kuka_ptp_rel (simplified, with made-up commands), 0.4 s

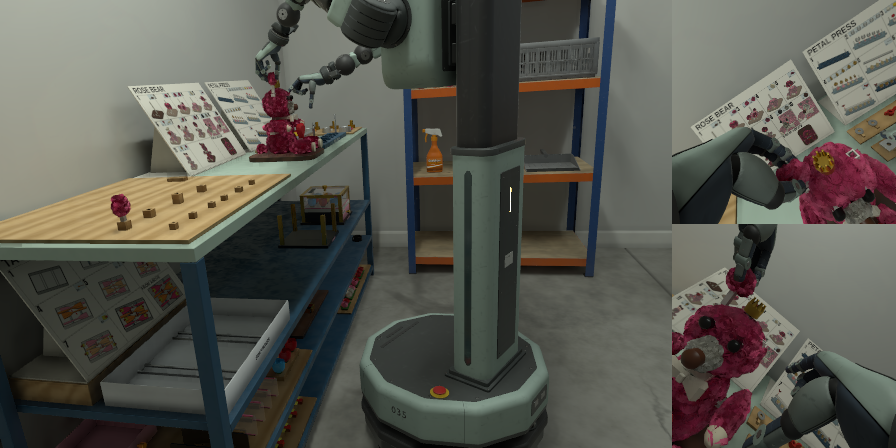R joints 106 39 53 89 -2 3 -62, 647 -94 963, 28 42 -86, 78 43 46, 60, tips 12 -10 103, 13 89 104, 6 36 62, -8 34 55. L joints 126 3 58 76 68 -5 25, 613 47 1044, 12 -27 -96, -79 -61 8, 16, tips 12 -23 105, 21 -50 106, 5 -53 105, -8 -36 47. Torso joints 713. Base. Camera -654 1120 1026, 66 -69 -28, -73 -68 -7

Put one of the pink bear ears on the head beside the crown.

R: GRIP(60.6)
L: PTP_REL {A1 -0.27, A2 -0.04, A3 -0.05, A4 0.24, A5 -0.14, A6 0.33, A7 0.31}
L: GRIP(1.3)
